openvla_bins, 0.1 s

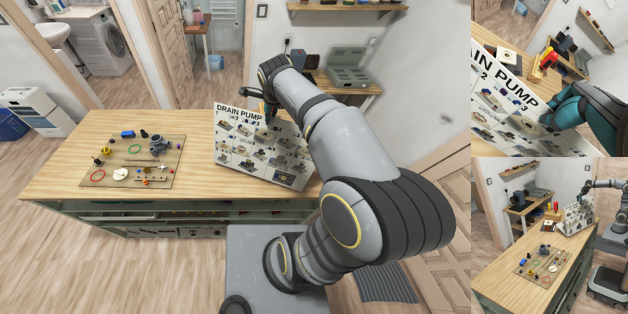R 114 -126 572, -5 69 72, 45 -63 63, 0, tips 12 33 104, 18 42 105, 4 44 104. Base. Head 0 53. Camera 677, 0 -60 -80

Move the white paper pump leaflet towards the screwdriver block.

140 129 127 127 135 139 0 128 128 128 128 128 128 128 128 128 128 128 128 128 128
